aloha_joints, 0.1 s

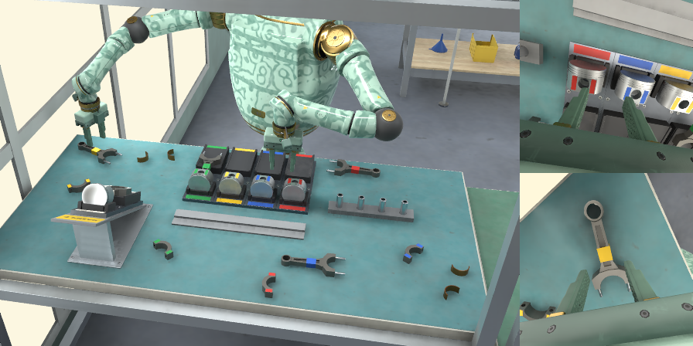R joints 76 52 -91 67 110 -85 -57, 519 -423 68, -1 0 -100, -99 -13 1, 52. L joints 49 58 -61 134 107 -120 138, 320 235 134, 0 -1 -100, 49 -87 1, 50. Torso joints 399. Base. Camera 1540 1127 1152, -64 -51 -57, -63 78 1
[0.854, 1.017, -1.057, 2.340, 1.868, -2.087, 2.414, 0.45, 1.330, 0.907, -1.594, 1.170, 1.928, -1.487, -0.994, 0.47, 0.399, 0.000, 0.000, 0.000]

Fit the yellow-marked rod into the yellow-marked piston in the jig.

[0.854, 1.017, -1.057, 2.340, 1.868, -2.087, 2.414, 0.45, 1.324, 0.907, -1.594, 1.167, 1.924, -1.480, -1.001, 0.47, 0.399, 0.000, 0.000, 0.000]
